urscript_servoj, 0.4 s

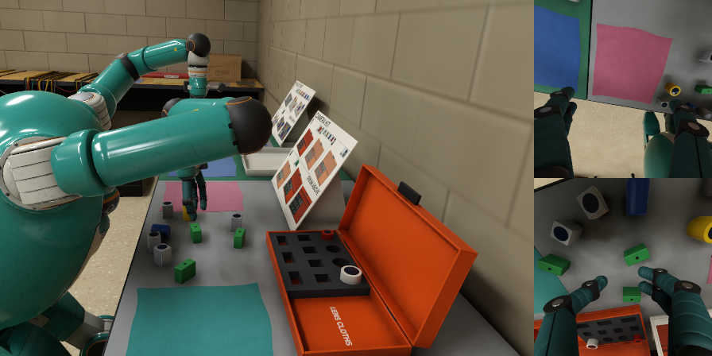R joints 131 42 -80 127 96 -88 42, 354 -10 98, 15 -6 -99, 32 95 -1, 42, tips 0 -30 145, 12 29 146, -12 29 146. L joints 127 102 -68 118 -63 105 -41, 401 328 231, -1 0 -100, 0 -100 0, 126, tips 0 75 145, 12 -74 147, -12 -74 147. Torso joints 338. Base. Camera 250 -939 518, 27 90 -34, 96 -27 5
servoj([2.2924, 0.7408, -1.3905, 2.2228, 1.6715, -1.5420, 0.7345]) # right
rq_move(170) # right
set_thumb([0.000, -0.030, 0.145]) # right
set_index([0.012, 0.029, 0.146]) # right
set_middle([-0.012, 0.029, 0.146]) # right
servoj([2.2217, 1.7880, -1.1951, 2.0651, -1.1032, 1.8293, -0.7121]) # left
rq_move(0) # left
set_thumb([0.000, 0.075, 0.145]) # left
set_index([0.012, -0.074, 0.147]) # left
set_middle([-0.012, -0.074, 0.147]) # left
set_torso([0.338])
set_base([0.000, 0.000, 0.0000])

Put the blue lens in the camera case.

servoj([2.3624, 0.5277, -1.3773, 2.2141, 1.6924, -1.5560, 0.9818]) # right
rq_move(169) # right
set_index([0.012, 0.028, 0.147]) # right
set_middle([-0.012, 0.028, 0.147]) # right
set_base([0.000, 0.000, -0.0001])
